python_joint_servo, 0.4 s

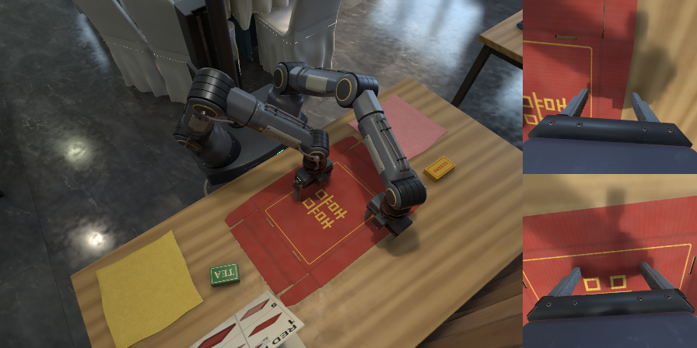R joints -33 42 3 98 -23 54 51, 410 23 798, 0 0 -100, -1 100 0, 110. L joints -11 65 7 40 -25 85 -69, 637 92 809, -8 0 -100, 100 2 -8, 79. Torso joints 378. Base. Camera 805 -353 1706, -49 25 -83, 55 83 -8
right.servo_j([-0.572, 0.734, 0.053, 1.719, -0.403, 0.940, 0.885])
right.gripper.move(0.110)
left.servo_j([-0.190, 1.136, 0.123, 0.704, -0.430, 1.483, -1.204])
left.gripper.move(0.079)
torso.move(0.378)
base.move(0.000, 0.000, 0.000)

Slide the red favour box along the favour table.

right.servo_j([-0.568, 0.756, 0.046, 1.727, -0.410, 0.910, 0.889])
left.servo_j([-0.190, 1.140, 0.123, 0.697, -0.430, 1.486, -1.206])
